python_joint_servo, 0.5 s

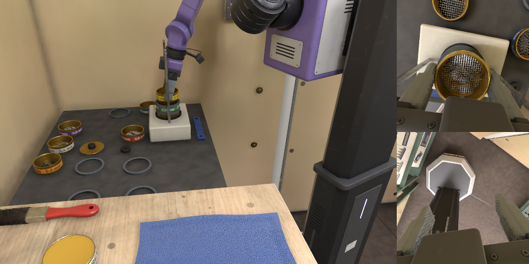R joints 154 31 56 136 -23 -74 77, 290 -80 1126, 0 0 -100, 34 -94 0, 94. L joints 137 -17 -14 125 48 -15 31, 411 334 930, 9 22 -97, 93 -37 0, 77. Torso joints 826. Base. Camera -528 729 1339, 76 -42 -49, -48 -88 -1
right.servo_j([2.696, 0.538, 0.976, 2.375, -0.407, -1.285, 1.342])
right.gripper.move(0.094)
left.servo_j([2.393, -0.291, -0.250, 2.180, 0.833, -0.258, 0.537])
left.gripper.move(0.077)
torso.move(0.826)
base.move(0.000, 0.000, 0.000)

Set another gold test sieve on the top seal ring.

right.servo_j([2.696, 0.539, 0.976, 2.376, -0.407, -1.285, 1.342])
left.servo_j([2.368, -0.274, -0.246, 2.171, 0.830, -0.229, 0.523])
left.gripper.move(0.066)
base.move(0.000, 0.000, -0.001)
